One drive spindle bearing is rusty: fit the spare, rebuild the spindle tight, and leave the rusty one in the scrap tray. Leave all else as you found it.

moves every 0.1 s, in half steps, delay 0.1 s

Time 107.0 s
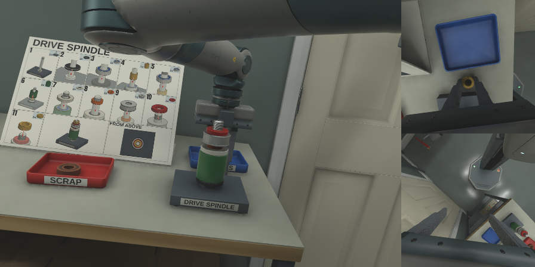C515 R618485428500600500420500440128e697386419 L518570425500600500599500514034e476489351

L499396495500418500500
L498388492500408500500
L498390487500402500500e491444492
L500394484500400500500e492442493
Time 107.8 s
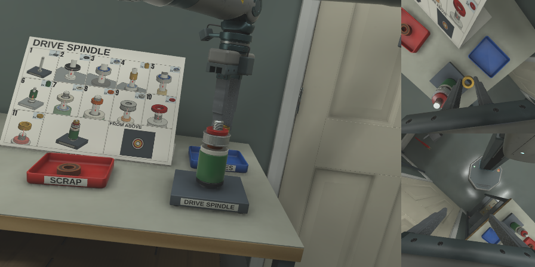C515 R618485428500600500420500440128e697386419 L517539421500600500543500590034e473473348

L495414465500414500500
L492414447500414500500
L490422427498410499500
L485446407498404499500
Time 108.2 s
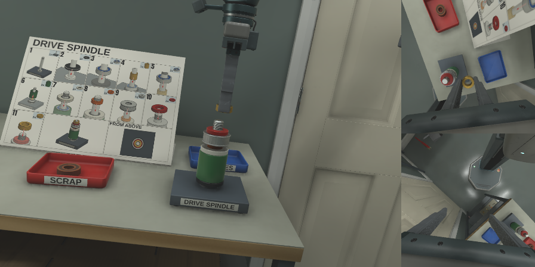C515 R618485428500600500420500440128e697386419 L516527415499600501497499600034e471466343

L484476402498406499500
L486508417498428499500
L489530440
L494534466498480499500
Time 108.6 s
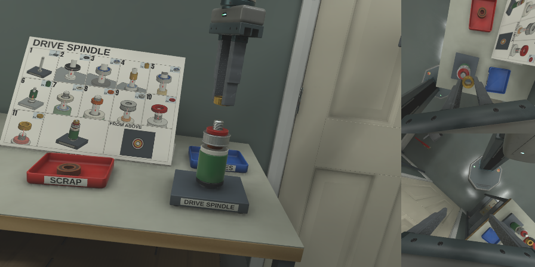C515 R618485427500600500420500440128e697386419 L514525402500600500457500590034e466465332

L499528483
hold
hold
hold
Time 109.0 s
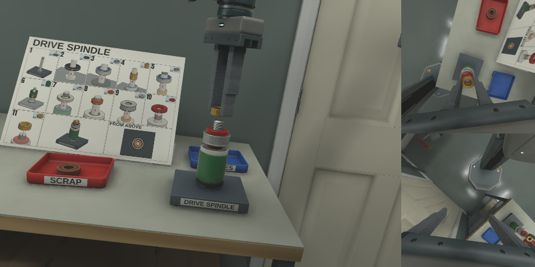C515 R618485428500600500420500440128e697386419 L513529400500600500454500589034e466467330

hold
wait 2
L500504496
L499510495
L501518494
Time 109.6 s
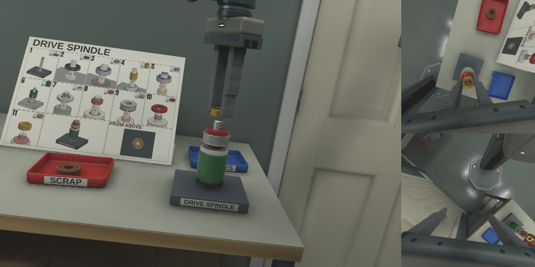C515 R618485428500600500420500440128e697386419 L513529400500600500454500589034e465467330

L500520496
L502522497
L502522497
L502516497
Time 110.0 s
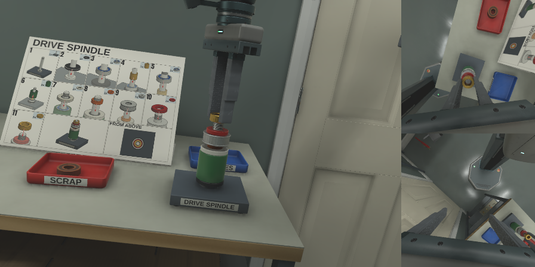C515 R618485428500600500420500440128e697386419 L513533399500600500454500589034e465469330

hold
hold
hold
L501502498500544500500e500496500
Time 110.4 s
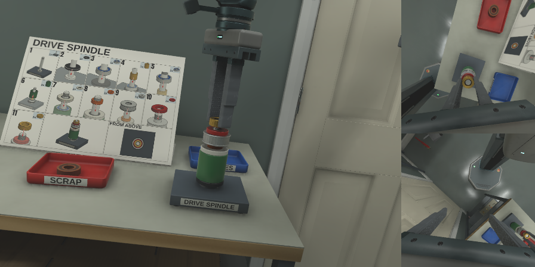C515 R618485428500600500420500440128e697386419 L513534399500600500453500589034e465470330

L499502497500590500500
L500502496500628500500
L500502496500644500500
L500502496500650500500
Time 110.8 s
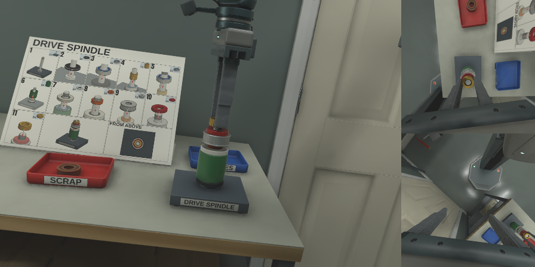C515 R618485428500600500420500440128e697387419 L513534399500600500515500599034e465470329

L500504496500652500500e501508503
L500504496500652500500
L500504496500652500500
L500504496500652500500
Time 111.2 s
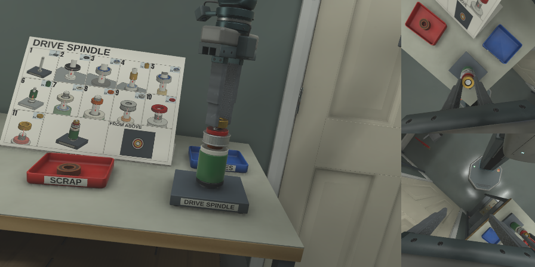C515 R618485428500600500420500440128e697386419 L513534399500600500575500566034e465471329

L500502496500654500500
L498502496500654500500e500506500
L499502497500654500500
L498502496500652500500
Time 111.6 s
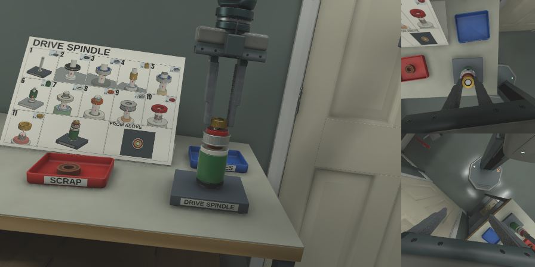C515 R618485428500600500420500440128e696386419 L513534399500600500600500492034e465472329

L498502496500652500500
L498502496502652501500e502504501
L498502496502652501500
L498502496502654501500
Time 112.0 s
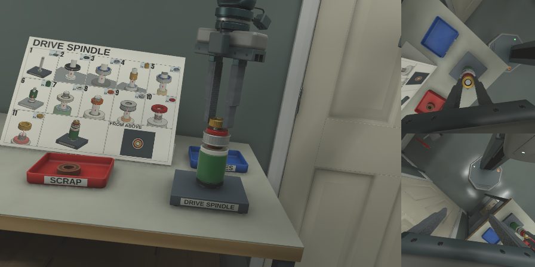C515 R618485428500600500420500440128e697386419 L513534399501600500564500423034e465472329

L498502496501654503500
L498504496501654503500
L499504497501652503500e501504503
L500504496502652501500
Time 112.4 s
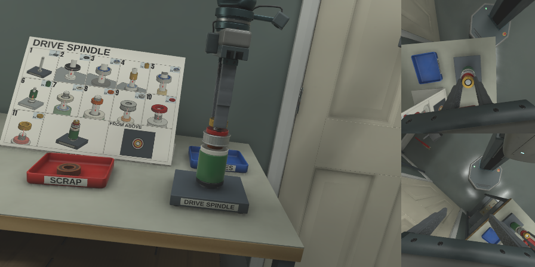C515 R618485428500600500420500440128e697386419 L513534399500600500488500401034e465473330

L499504495500652500500
L499504495500652500500
L499504495500652500500
L499502495500654500500e499506502
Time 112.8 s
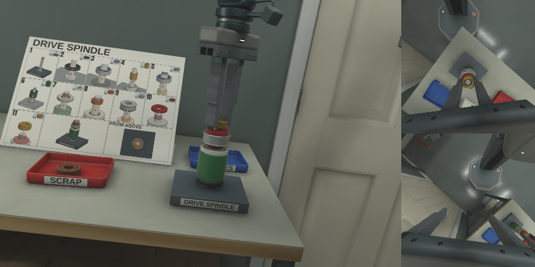C515 R618485428500600500420500440128e697386419 L513534399500600500421500439034e465474329

L499502495500654500500
L499502495500654500500
L500502496499646502500e500502504
L499502495499608502500
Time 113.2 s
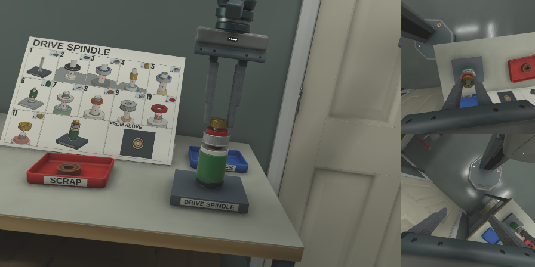C515 R618485428500600500420500440128e697386419 L513534399500600500401500515034e465474329

hold
L499502495500528500500
hold
hold
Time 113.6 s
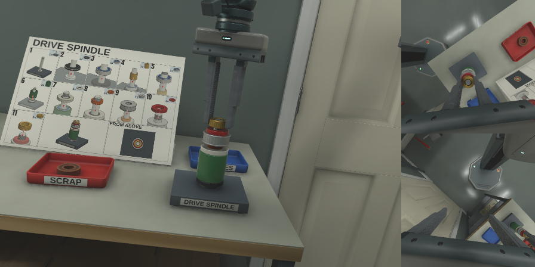C515 R618485428500600500420500440128e697386419 L513534399500600500409500541034e465474329

hold
hold
L499498497
hold
hold
hold
L501498498
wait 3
L499498497500492500514
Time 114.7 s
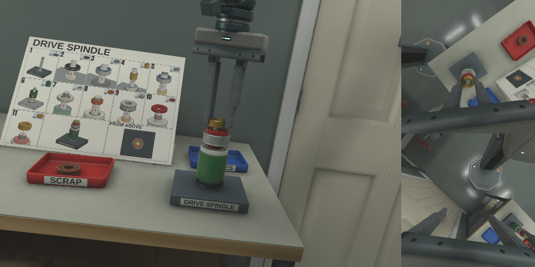C515 R618485428500600500420500440128e697386419 L513534399500600500409500542034e465474330

L499500497500454500510
L498502496500408500500
L499502497500370500500
L499502497500350500500
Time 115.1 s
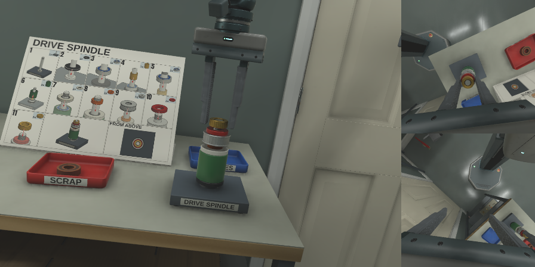C515 R618485428500600500420500440128e697386419 L513535399500600500400500507044e465475329

L502500497500342500500e500496504
L504498498500340500500
L504498498500340500500
L504498498500340500500
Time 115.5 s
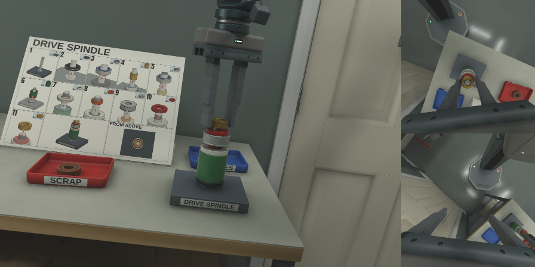C515 R618485428500600500420500440128e697386419 L513535399500600500428500430044e465474330

L501498498500338500500e500494500
L499498497500338500500
L499498497501338498500
L502498497501338498500
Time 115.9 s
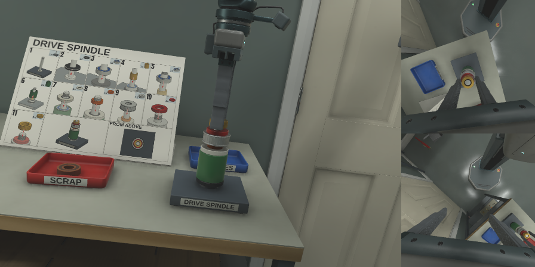C515 R618485428500600500420500440128e697386419 L513535399500600500506500400044e465473330

L502498497501340498500e502492501
L502498497500340500500
L501498498500340500500
L501498498500338500500
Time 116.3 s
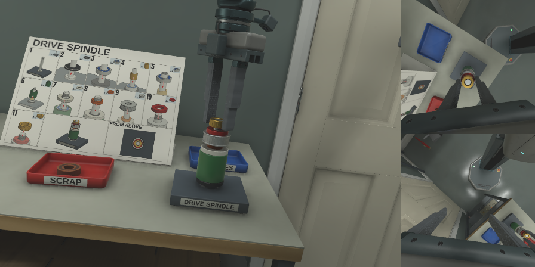C515 R618485428500600500420500440128e697386419 L513535399500600500579500439044e465472329

L500498500500338500500
L500498500500338500500
L500498500500340500500e501496503
L501498498500340500500
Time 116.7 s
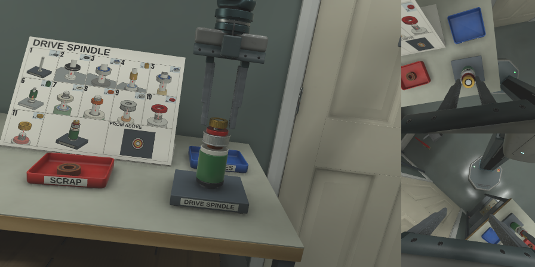C515 R618485428500600500420500440128e697386419 L513535399500600500598500520044e465472329

L501498498500340500500
L501498498500338500500e500494500
L501498498500338500500
L501498498500338500500
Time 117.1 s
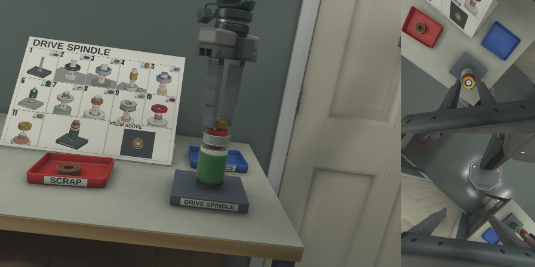C515 R618485428500600500420500440128e697386419 L513535399500600500549500587044e465471329

L501498498500346500460
L501498498500416500460e502492504
L501498498500510500465
L502498497500590500500
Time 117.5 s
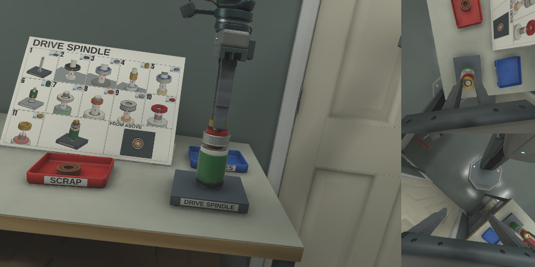C515 R618485428500600500420500440128e697386419 L513535399500600500496500600034e465470329

L502498497499636502500
L500498496501652503500
L500498496502658501500
L500498496502660501500e502504504
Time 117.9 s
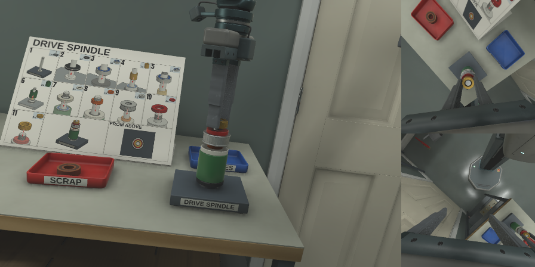C515 R618485428500600500420500440128e697386419 L513535400500600500565500576034e465472329

L500498496502662501500
L500498496502662501500
L500498496502662501500
L500498496500662500500
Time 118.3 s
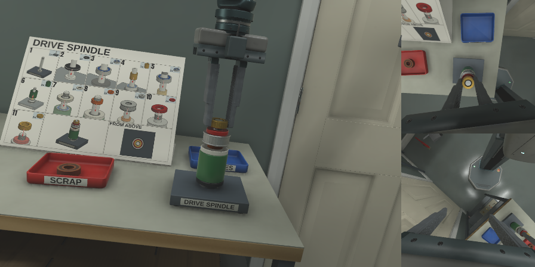C515 R618485428500600500420500440128e697386419 L513535400500600500600500501034e465472329

L500498496499662502500e501500503
L499498495502662501500
L499498495502662501500
L499498495502662501500
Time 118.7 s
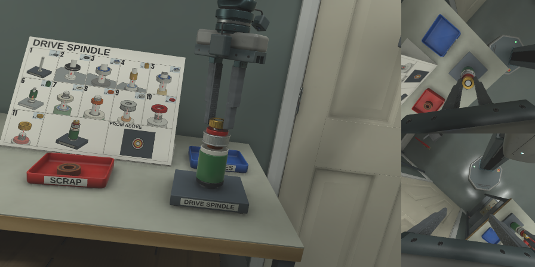C515 R618485428500600500420500440128e697387418 L514535400501600500566500425034e465473330

L498498496502662501500
L498498496502662501500e500502500
L498498496502660501500
L499498497502660501500
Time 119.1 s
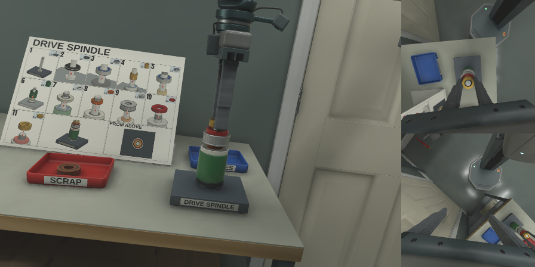C515 R618485428500600500420500440128e697387419 L514535399500600500487500401034e465473330

L499498497502660501500
L498498499502662501500
L498498499502662501500e500502500
L498498499502662501500
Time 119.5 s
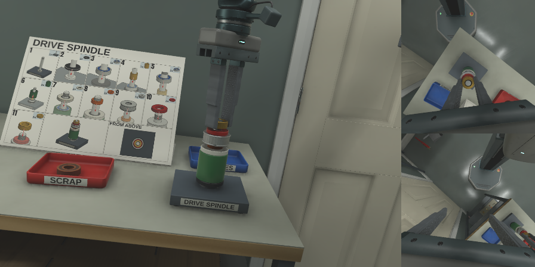C515 R618485428500600500420500440128e697386419 L514535399500600500417500445034e465474330

L498498499502662501500
L498500499500660500500
L500500500500632500500
L500500500500586500500
